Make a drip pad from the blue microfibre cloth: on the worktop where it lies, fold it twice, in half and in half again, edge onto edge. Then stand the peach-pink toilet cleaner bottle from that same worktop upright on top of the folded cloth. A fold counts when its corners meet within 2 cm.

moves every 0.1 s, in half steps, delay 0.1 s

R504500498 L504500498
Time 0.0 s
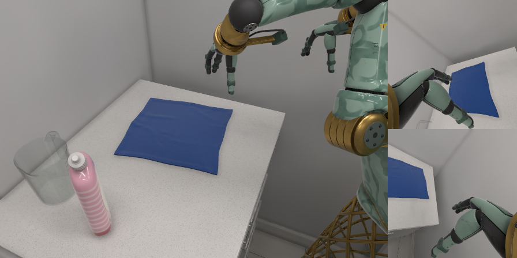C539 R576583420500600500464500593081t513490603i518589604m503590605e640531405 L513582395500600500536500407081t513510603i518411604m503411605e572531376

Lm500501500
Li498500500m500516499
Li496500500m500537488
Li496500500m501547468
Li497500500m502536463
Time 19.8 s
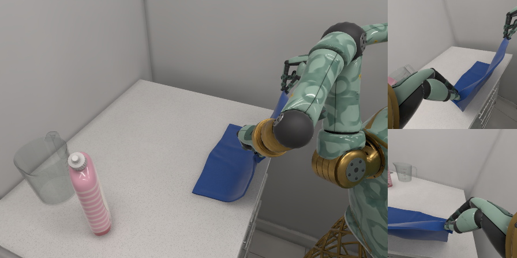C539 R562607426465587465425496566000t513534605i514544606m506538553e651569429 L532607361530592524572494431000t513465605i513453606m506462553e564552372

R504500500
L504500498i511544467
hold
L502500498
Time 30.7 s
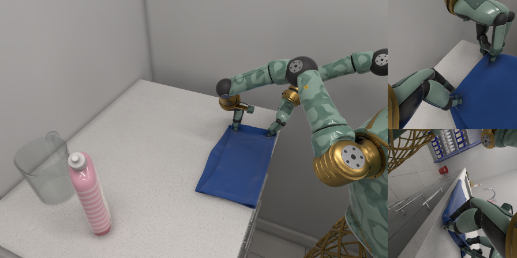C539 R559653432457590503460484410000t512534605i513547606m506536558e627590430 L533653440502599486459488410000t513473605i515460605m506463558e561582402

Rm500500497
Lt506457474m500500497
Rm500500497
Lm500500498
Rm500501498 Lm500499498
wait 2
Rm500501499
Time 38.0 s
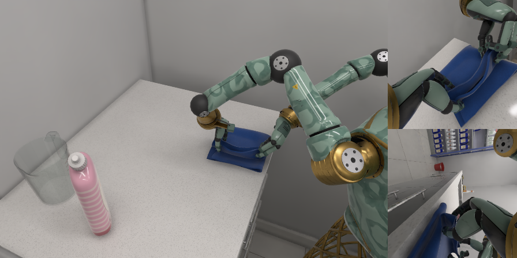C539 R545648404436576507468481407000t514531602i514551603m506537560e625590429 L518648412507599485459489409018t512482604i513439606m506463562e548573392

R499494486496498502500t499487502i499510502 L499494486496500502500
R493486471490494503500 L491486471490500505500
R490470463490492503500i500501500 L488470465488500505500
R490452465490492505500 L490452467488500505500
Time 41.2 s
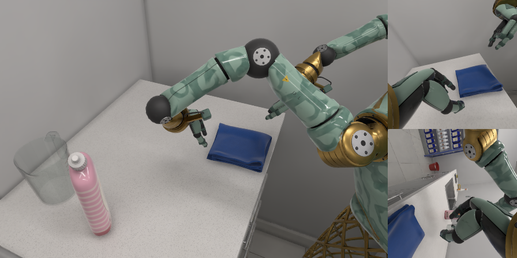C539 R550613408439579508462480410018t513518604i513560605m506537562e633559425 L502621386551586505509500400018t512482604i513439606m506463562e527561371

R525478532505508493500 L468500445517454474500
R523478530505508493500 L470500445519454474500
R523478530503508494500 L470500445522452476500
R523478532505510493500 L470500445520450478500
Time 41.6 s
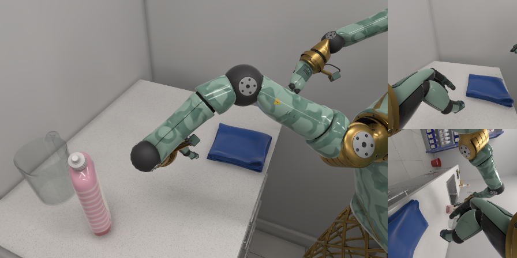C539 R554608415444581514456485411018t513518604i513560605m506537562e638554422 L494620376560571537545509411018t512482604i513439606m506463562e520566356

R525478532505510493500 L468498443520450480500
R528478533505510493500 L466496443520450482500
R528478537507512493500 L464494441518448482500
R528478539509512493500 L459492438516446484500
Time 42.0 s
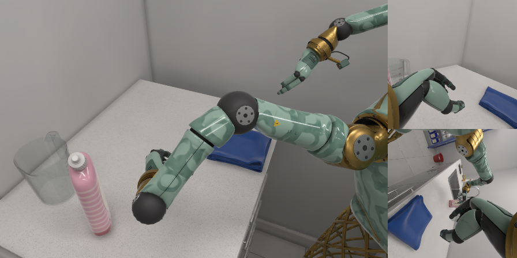C539 R560603423449583522448491415018t513518604i513560605m506537562e642549419 L485619364549554568577511437018t512482604i513439606m506463562e517571345

R528478539509512491500 L453488435515446488500
R530478541509514491500 L447484433513444491500
R533476545509516491500 L438480430509444491500
R533476547511516491500 L434476428507444491500
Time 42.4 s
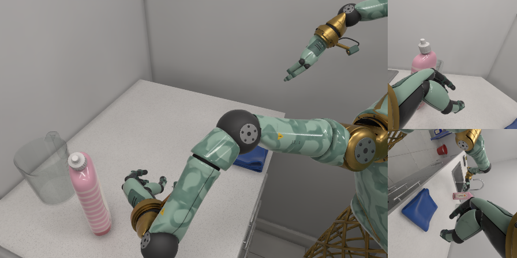C539 R566598433458585533439500420018t513518604i513560605m506537562e644546415 L472616349520543588596507474018t512482604i513440606m506463562e517575338

R535478547513516491500 L432474429505444491500
R533480547513516491500 L434476430505446493500e495518494
R531482543511516491500 L439476436508450497500e496520496
R526484535509514491500 L448480447506456497500
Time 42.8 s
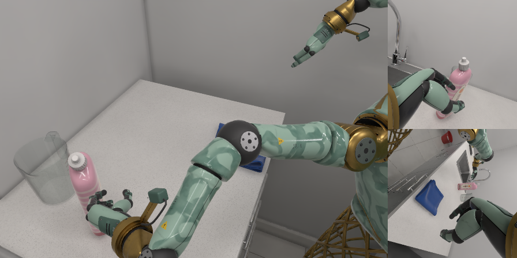C539 R574593444468584544431512429018t513518604i513560605m506537562e645543412 L456611334487539591599502513018t512482604i513440606m506463562e517578335

R523486528507510493500 L459482458506464499500
R516492518504506496500 L475488472504476500500
L493492489
L502496498
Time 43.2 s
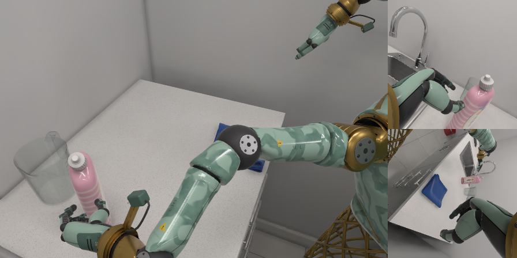C539 R577591449474584548428516433018t513518604i513560605m506537562e645543411 L449609328472536589595500530018t512482604i513440606m506463562e517578335

R504500498
hold
Lt500501500i500498500m500500501
Lt500507501i501490501m499499511
L504498500t500518501i500480500m498490529
Lt500524499i503479499m497465540
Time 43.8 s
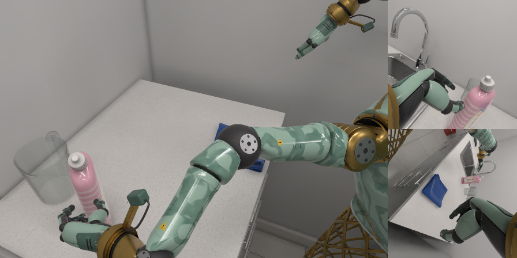C539 R577591449474584548428516433018t513518604i513560605m506537562e645543411 L448609328471536589595500531024t512486605i513434606m505464568e517578335

Lt500522498i502482498m498454531
Li504489498m500457515
Li503494499
Lm501489500
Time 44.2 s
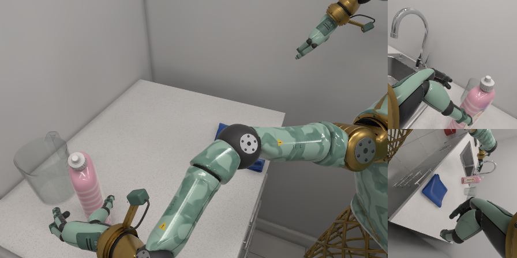C539 R577591449474584548428516433018t513518604i513560605m506537562e645543411 L448608328471536589595500531081t512510603i516412604m503417606e517578335

hold
L502500504i500501500m500499499
L497508524500496502500t500489503i500507502m500504500
L491516545500494502500t500497501i500503501m500503500
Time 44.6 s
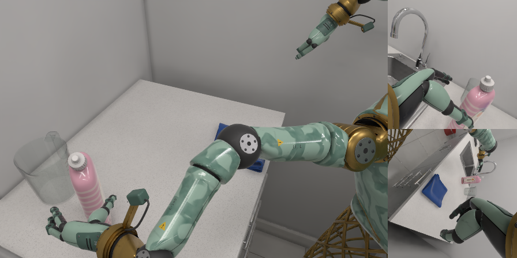C539 R577591449474584548428516433018t513518604i513560605m506537562e645543411 L448609329471536588595500531081t512510603i517412604m504411605e517577337

L486522558498496500500t500485503i500510502m500506500
L484524560t500503499i500499500m499500500
L484522556500498500500m500499500
L487518546
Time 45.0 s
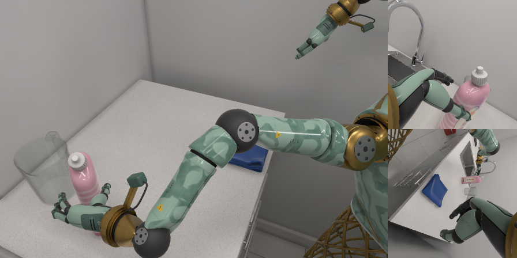C539 R577592449474584548428516433018t513518604i513560605m506537562e645543411 L444614342468536587594501534073t512502605i517417606m503415605e516574342

L491514533
L496508521
L501502510
hold
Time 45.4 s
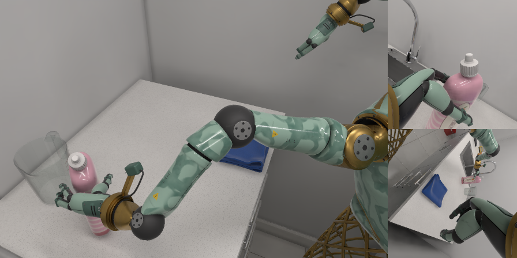C539 R576591449474584548428516433018t513518604i513560605m506537562e645543411 L441617349467536587594501535081t512508604i518414605m504414605e516575344

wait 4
L506498499
hold
hold
Lt500499501i500499500m500501500
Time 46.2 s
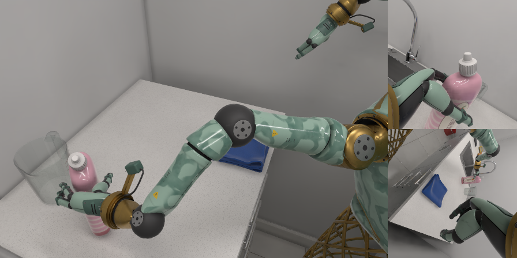C539 R577591449474584548428516433018t513518604i513560605m506537562e645543411 L441617349467536587594501535081t512508604i518414605m504414605e516574344

Lt500493501i500503500m500505500
Li500503500
Lt501496500i500502500m500505500
Lt501498500i500499499m500505500
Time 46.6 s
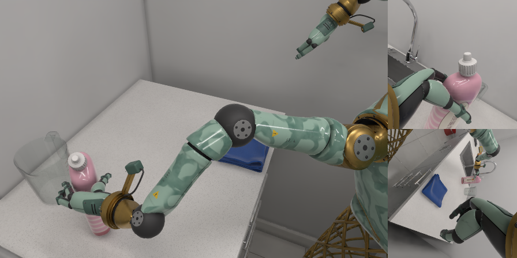C539 R577591449474584548428516433018t513518604i513560605m506537562e645543411 L441617349467536587594501535070t512502605i517420607m504419605e516574344

Lm500505500
Lt500500499i500494498m500505500
Lt500500499i500492498m500505500
Lt500498499m500505500
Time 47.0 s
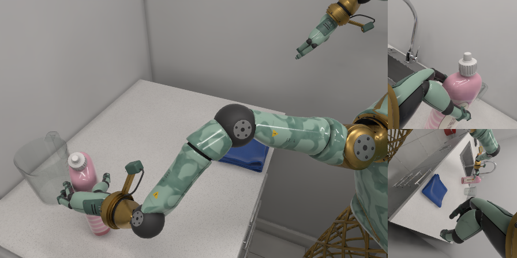C539 R577591449474584548428516433018t513518604i513560605m506537562e645543411 L441617349467536587594501535067t513501605i517418606m504425605e516574344

Lt500496500m500505500
Lt500496500m500505500
Lt499495500m500505500
Lt500495500m499500500
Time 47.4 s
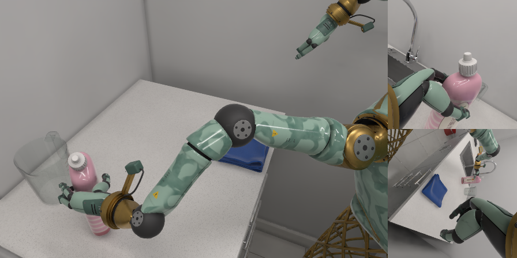C539 R576591449474584548428516433018t513518604i513560605m506537562e645543411 L441617349467536587594501535063t513497605i517413605m504429605e516574344

Lt500496500m500499500
Lt500496500
Lt500496500
Lt500496500
Lt500496500
Lt500496500
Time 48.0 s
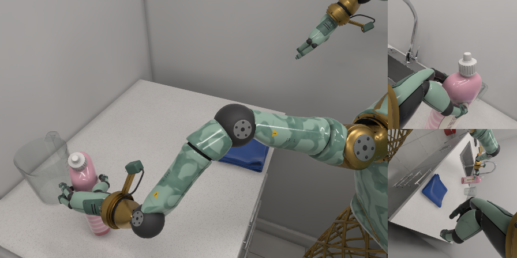C539 R577591449474584548428516433018t513518604i513560605m506537562e645543411 L442617349467536587594501535056t513489605i517413605m504428605e516574344

hold
Lt500492499i500506502m500504499
Lt501475494i500518503m500510498
Lt503461487i500529503m500515497
Lt504461485i499527500m500517496
Lt504462484i499523498m500522495
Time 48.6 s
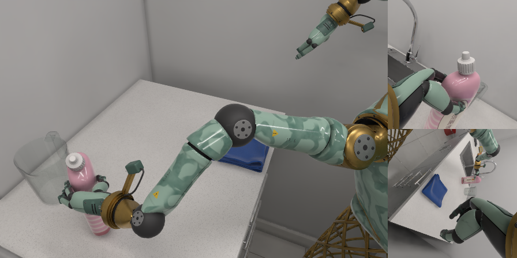C539 R577591449474584548428516433018t513518604i513560605m506537562e645543411 L442617349467536587594501535045t513484604i517426608m503427605e516574344

Lt504461484m500523495
Lt504461483
Li500521498m501522495
L504486498500502498500
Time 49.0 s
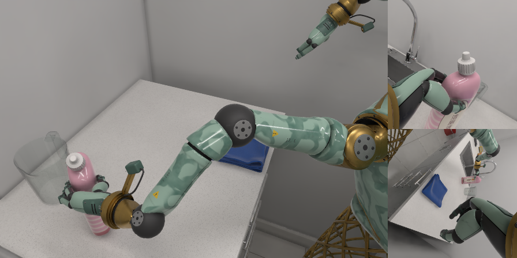C539 R577591449474584548428516433018t513518604i513560605m506537562e645543411 L441617349467536587594501535044t513484604i517427607m503428605e516575344

L504466498
R506500497 L513442507502508500500
L530422517502516500500
L552430533500522500500
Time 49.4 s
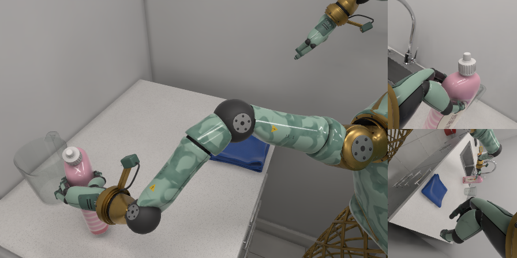C539 R576592449474584548428516433018t513518604i513560605m506537562e646543411 L442609350472537589595499530044t512484604i517427607m503428605e518569346

L571458547500526502500
L578480554502528502500
L576492556502530500500
L576496556500530500500
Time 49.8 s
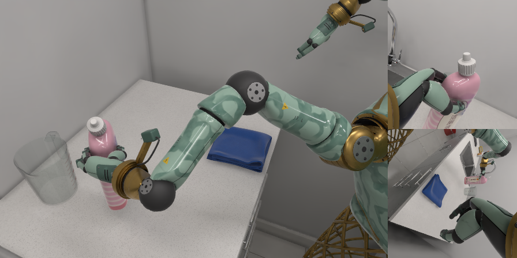C539 R577591449474584548428516433018t513518604i513560605m506537562e646543411 L457601361489536592599500512044t512484604i517427607m503428605e523560353

L576496556500530500500
L578494556500530500500
L580494556500530500500
L580496556502530500500
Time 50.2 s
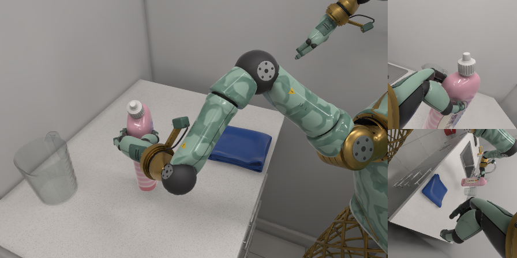C539 R576591449474584548428516433018t513518604i513560605m506537562e646542411 L474601373509537592600500491044t512484604i517427607m503428605e528555359

L580496556502530500500
L578496556500530500500
L578498556500528500500
L578498556500526500500
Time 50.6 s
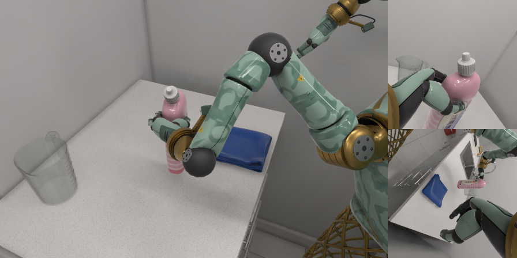C539 R577591449474584548428516433018t513518604i513560605m506537562e645542411 L491600386528537589595500470044t512484604i517427607m503428605e534551366

L578498556500526500500
L578498556502528500500
L580498556502528500500
L580500556500526500500
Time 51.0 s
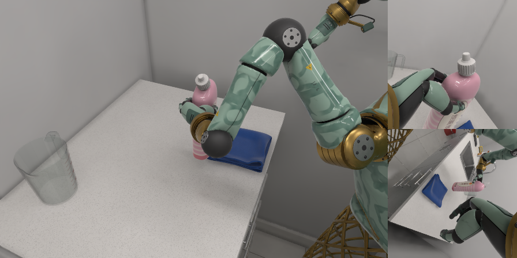C539 R577591449474584548428516433018t513518604i513560605m506537562e645542411 L509600398544536582588500452044t512484604i517427607m503428605e541548373

L578500556500526500500
L572504553502526500500
L565512545502522500500
L545520529500514500500
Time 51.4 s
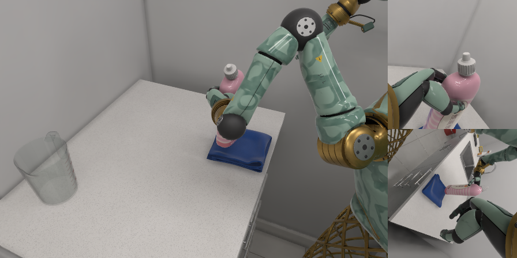C539 R577591449474584548428516433018t513518604i513560605m506537562e645542410 L525601411559536572578500437044t512484604i517427607m503428605e549547379

L521526510
L506522499
hold
hold
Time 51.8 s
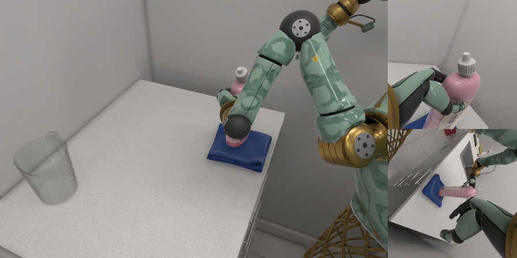C539 R576592449474584548428516433018t513518604i513560605m506537562e645542410 L529607413562537570575499434044t512484604i517427607m503428605e547550381

hold
hold
hold
L504498498
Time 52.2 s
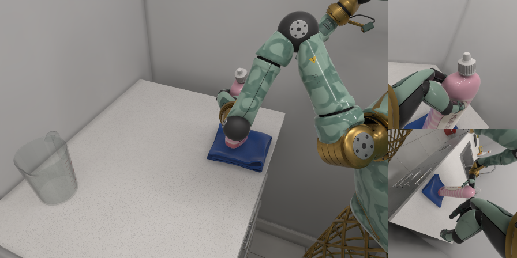C539 R577591449474584548428516433018t513518604i513560605m506537562e645542410 L529606413562537570575500434044t512484604i517427607m503428605e547550381

L504504496
L504508496
L506508497
L506506497
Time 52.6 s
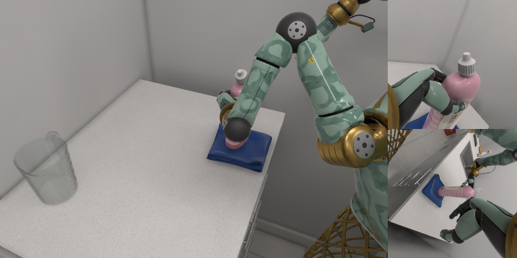C539 R576592449474584548428516433018t513518604i513560605m506537562e645542410 L529608413562537570575500434044t512484604i517427607m503428605e546551381

L506506497500502500500
L508508497
L506508497
L504508496
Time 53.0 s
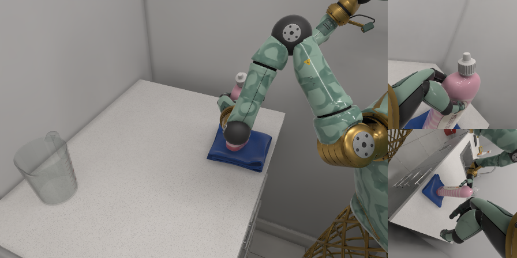C539 R577591449474584548428516433018t513518604i513560605m506537562e645542410 L530610413562537569575499433044t512484604i517427607m503428605e544552382

L502508496
L502508498
L504508498
L504508498
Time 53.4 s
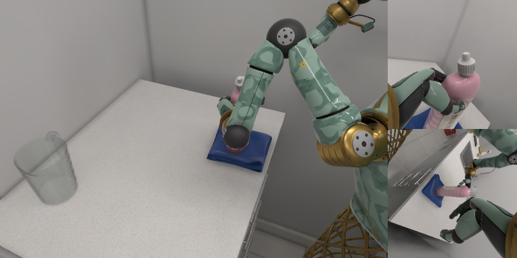C539 R577591449474584548428516433018t513518604i513560605m506537562e645542410 L530613413562536569574499433044t512484604i517427607m503428605e542554382

L504508498
L504510498
L502496498
hold
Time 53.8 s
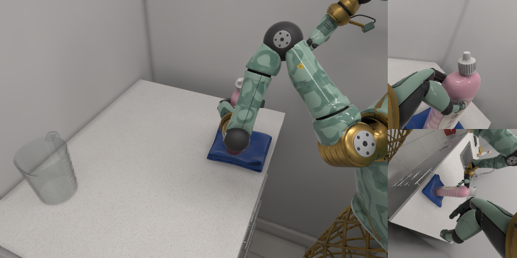C539 R577591449474584548428516433018t513518604i513560605m506537562e645543411 L530614413562536569575500433044t514484604i518427607m504428605e541554382

hold
hold
hold
hold
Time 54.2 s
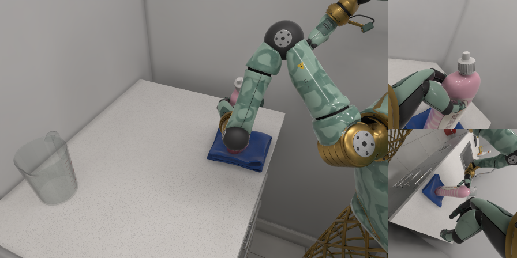C539 R576592449474584548428516433018t513518604i513560605m506537562e645542411 L530613413562537569575500433044t513484604i517427607m503428605e542554382

L504496498
hold
hold
hold
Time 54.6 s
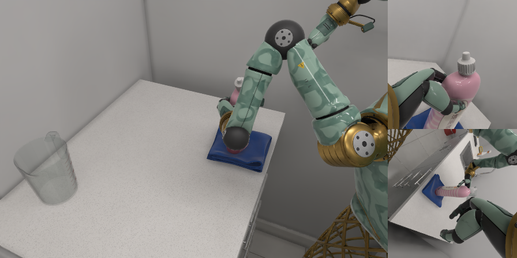C539 R577591449474584548428516433018t513518604i513560605m506537562e645542410 L530613413562537569575500433044t513484604i517427607m503428605e542554382

L504496498
hold
L504498498
hold
L504500498t504465487i499519499m501520496
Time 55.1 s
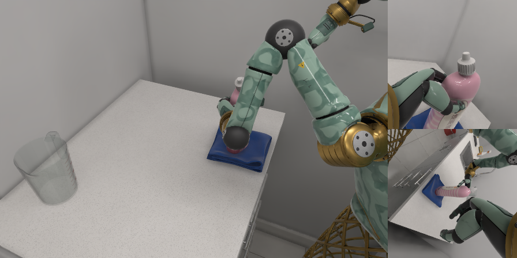C539 R577591449474584548428516433018t513518604i513560605m506537562e645542410 L530613413562537569575500433044t513484604i517427607m503428605e542554382

Lt502483496i500508500m500509499
Lt500501500i500499500m499500500
Lt500502500i500498500m500498500
Lt500502500i500497500m500497500
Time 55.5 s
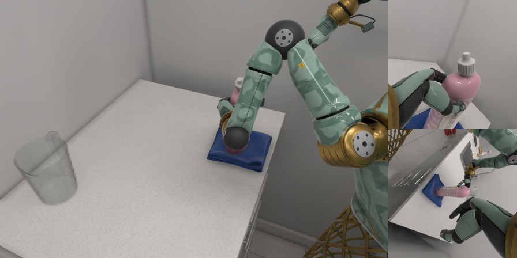C539 R577591449474584548428516433018t513518604i513560605m506537562e645542410 L530613413562536569575500433048t512487605i517425607m503426606e542554382

Lt501503500i500497500m500496500
Lt501513499i500493499m500491500
Lt500520499i501491498m500488499
Lt500516500i501491498m500493500
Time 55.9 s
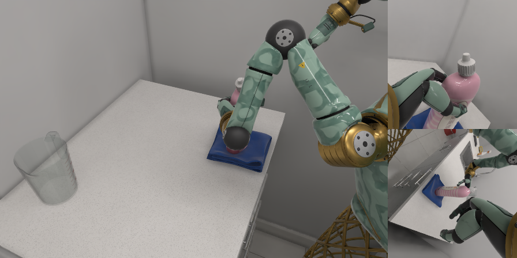C539 R577591449474584548428516433018t513518604i513560605m506537562e645543411 L530613413562536569575499433067t513497604i517418606m503417606e542554382

Lm500498500
Li500496499
hold
hold
L495496488t500504499m500495500
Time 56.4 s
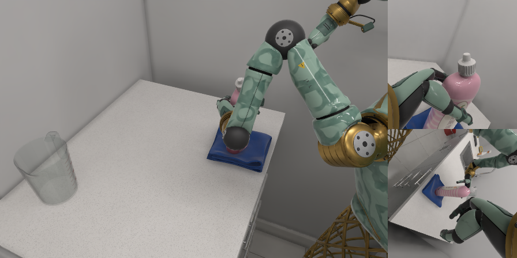C539 R577592449474584548428516433018t513518604i513560605m506537562e645543411 L530613413562536569575499433080t513506604i518412605m503415606e542554382

L485492475i500499500
L470482459e478488460
L456474446e474486448
L454470441
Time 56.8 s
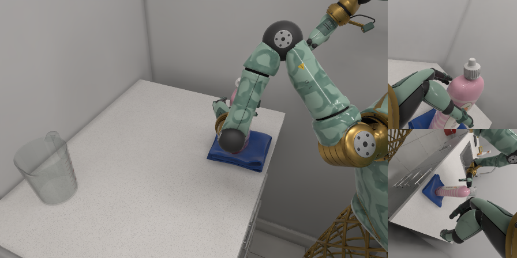C539 R577592449474584548428516433018t513518604i513560605m506537562e645543411 L524610407562536569575499433081t513510603i518412605m503410606e538552374

L458470444e482494460
L465476453e483492456
L474482463e486496465
L488488479
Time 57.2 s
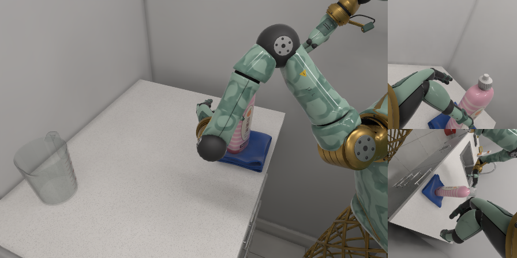C539 R577591449474584548428516433018t513518604i513560605m506537562e645543411 L514604395562536569574499433081t513510603i518412605m503410606e534550366

L499496494
hold
hold
hold
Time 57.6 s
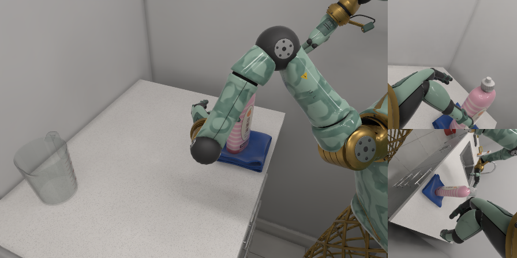C539 R577592449474584548428516433018t513518604i513560605m506537562e645543411 L513604394562537569574499433081t513510603i518412605m503410606e534550365

hold
hold
hold
hold
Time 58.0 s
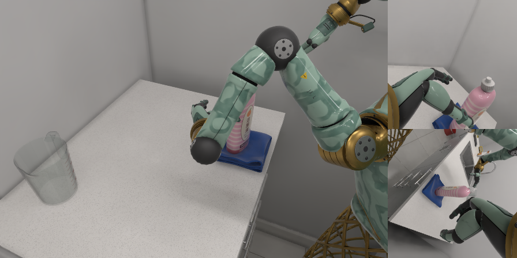C539 R577591449474584548428516433018t513518604i513560605m506537562e645543411 L513604394562536569575499433081t513510603i518412605m503410606e534550365

hold
hold
hold
hold
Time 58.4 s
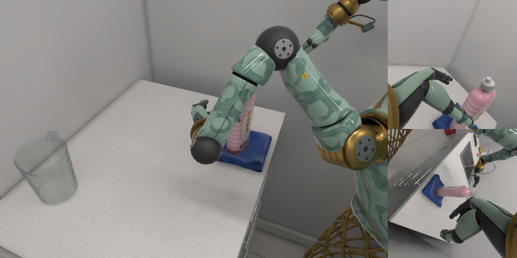C539 R577591449474584548428516433018t513518604i513560605m506537562e645543411 L513604394562536569575499433081t513510603i518412605m503410606e534550365

hold
hold
hold
hold
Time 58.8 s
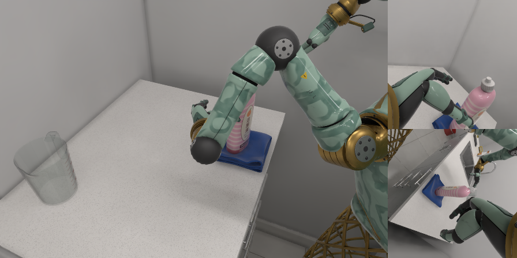C539 R577591449474584548428516433018t513518604i513560605m506537562e645543411 L513604394562536569575499433081t513510603i518412605m503410606e534550365

done
